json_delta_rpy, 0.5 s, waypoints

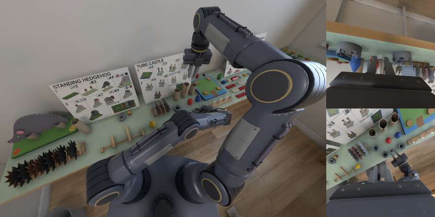R 503 -149 332, 0 1 -100, 1 -100 -1, 16. L 493 -236 31, 65 44 -62, -56 83 0, 21. Base. Head 0 54. Camera 46 -2 683, 58 0 -82, 0 -100 0

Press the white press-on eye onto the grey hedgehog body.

{"right": {"position": {"x": -0.2, "y": 0.2, "z": 0.1}}, "left": {"position": {"x": -2.6, "y": -1.7, "z": 167.7}, "rotation": {"roll": 0.0, "pitch": 0.1, "yaw": 0.1}, "grip": 0.00}, "base": {"forward": 0.0, "left": -0.1, "turn_left": 0.0}, "head": {"pan": -0.1, "tilt": -0.1}}
